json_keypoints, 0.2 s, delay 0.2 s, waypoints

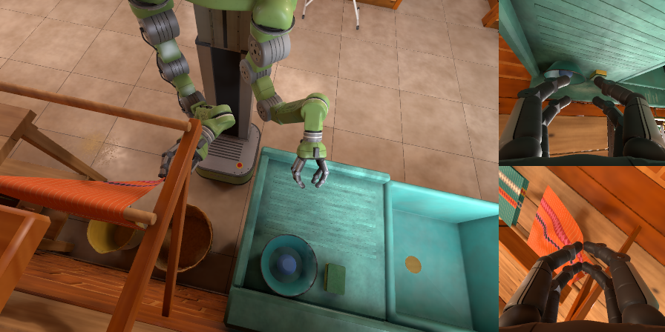R 596 10 321, 93 -36 9, 34 72 -60, 0, tips 18 -5 148, 18 9 148, -18 5 147, -18 -5 147. L 465 436 178, 72 19 -67, -28 96 -3, 35, tips 18 25 147, 18 -26 147, -18 -26 147, -18 26 147. Camera 790 251 938, -40 -3 -91, -21 98 6
{"right": {"points": [484.8, 53.7, 310.4, 592.7, 2.8, 327.4, 599.5, 17.2, 315.3], "thumb": [18.4, -5.3, 148.1], "index": [18.4, 9.1, 148.0], "middle": [-18.4, 5.3, 147.2], "ring": [-18.4, -5.3, 147.2]}, "left": {"points": [378.7, 412.8, 258.8, 456.9, 462.1, 177.3, 472.5, 409.2, 179.1], "thumb": [18.1, 25.3, 146.9], "index": [18.4, -25.8, 146.7], "middle": [-18.4, -25.8, 146.7], "ring": [-18.4, 25.9, 146.8]}}

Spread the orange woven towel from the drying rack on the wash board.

{"right": {"points": [382.7, 14.2, 308.1, 500.4, -10.0, 300.1, 500.5, 3.6, 285.5], "thumb": [18.3, 10.3, 140.2], "index": [18.4, -12.7, 137.9], "middle": [-18.4, -13.0, 137.8], "ring": [-18.4, 12.9, 137.8]}, "left": {"points": [378.7, 413.0, 258.6, 456.8, 462.5, 177.2, 472.6, 409.2, 179.0], "thumb": [18.1, 25.6, 147.0], "index": [18.4, -26.1, 146.8], "middle": [-18.4, -26.3, 146.9], "ring": [-18.4, 26.4, 147.0]}}
